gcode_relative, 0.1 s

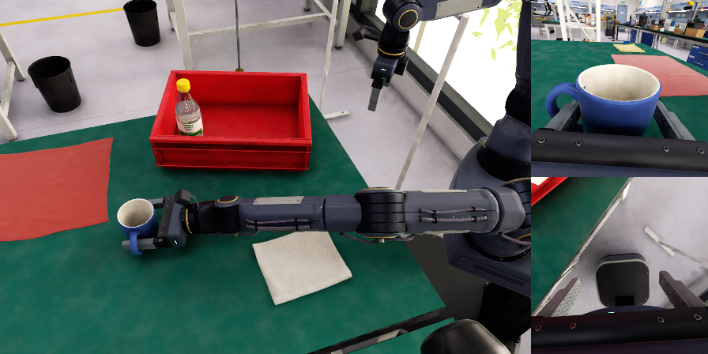R 445 -3 152, 0 0 -100, 0 -100 0, 110. L 817 580 45, 88 45 -18, 46 -89 -1, 94. Camera 323 910 791, 30 -60 -75, -89 -46 1

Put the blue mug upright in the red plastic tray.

T2 G91 G1 X0.5 Y0.4 Z0.1 A0.0 B0.0 C0.0 S94.1
